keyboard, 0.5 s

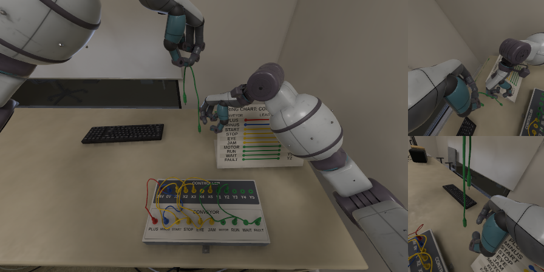R 17 381 427, -31 93 -20, -56 0 83, 12, tips 24 35 133, 26 81 135, 9 54 93. L -43 152 419, 0 100 0, -58 0 -81, 0, tips 24 -48 134, 28 -65 135, 9 -56 79. Base. Head 0 45. Camera 628, 0 71 71, 100 0 0

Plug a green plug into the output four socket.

B -5 0 0.0
